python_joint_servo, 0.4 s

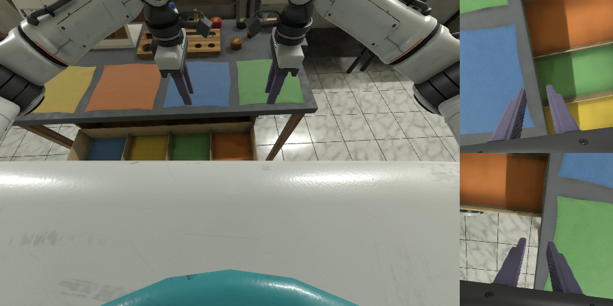R joints 78 28 -71 89 79 -103 -32, 499 -129 888, 0 0 -100, 100 1 0, 36. L joints 77 28 -70 90 78 -103 -31, 496 132 887, 0 0 -100, -100 -1 0, 36. Torso joints 312. Base. Head 0 66. Camera 130 0 1258, 41 0 -91, 0 -100 0
right.servo_j([1.355, 0.481, -1.232, 1.554, 1.373, -1.802, -0.563])
right.gripper.move(0.036)
left.servo_j([1.345, 0.497, -1.222, 1.576, 1.369, -1.802, -0.542])
left.gripper.move(0.036)
torso.move(0.312)
base.move(0.000, 0.000, 0.000)
head.move(0.001, 1.150)

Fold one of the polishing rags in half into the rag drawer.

right.servo_j([1.353, 0.489, -1.230, 1.562, 1.372, -1.800, -0.563])
left.servo_j([1.346, 0.490, -1.224, 1.571, 1.367, -1.803, -0.540])
base.move(0.018, 0.000, 0.106)
